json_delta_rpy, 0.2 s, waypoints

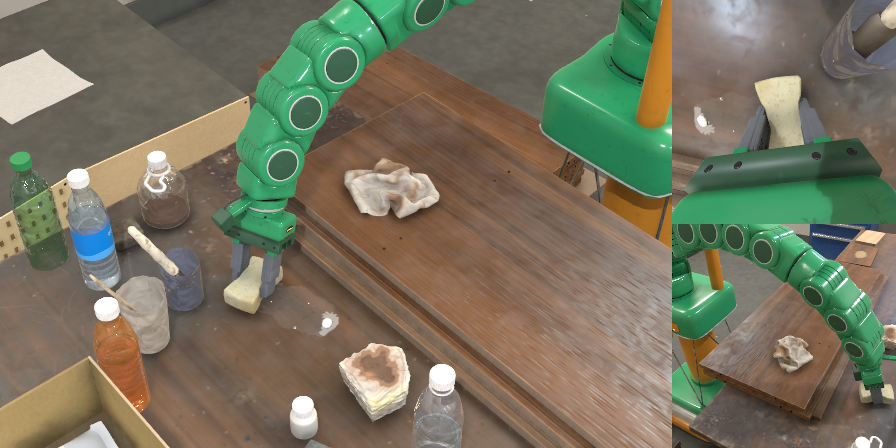R 141 863 23, -13 32 -94, 93 37 0, 41. Camera -768 1446 1138, 56 -47 -68, -65 -76 -2

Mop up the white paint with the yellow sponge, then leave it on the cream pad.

{"arm": {"position": {"x": -6.7, "y": -2.2, "z": 8.7}, "rotation": {"roll": -0.1, "pitch": -0.1, "yaw": -0.1}, "grip": 0.41}}
